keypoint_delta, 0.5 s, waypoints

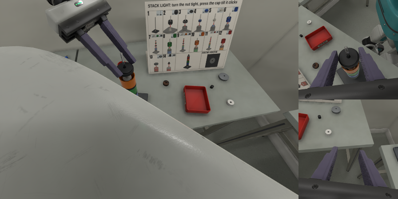R 457 302 77, 4 70 71, 100 0 -5, 50. L -69 230 240, 60 71 -38, -54 0 -84, 49. Base. Head 35 60. Camera 468, 0 87 50, 100 0 0

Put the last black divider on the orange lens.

R500500500 L500515500503500504498500496 B500500500
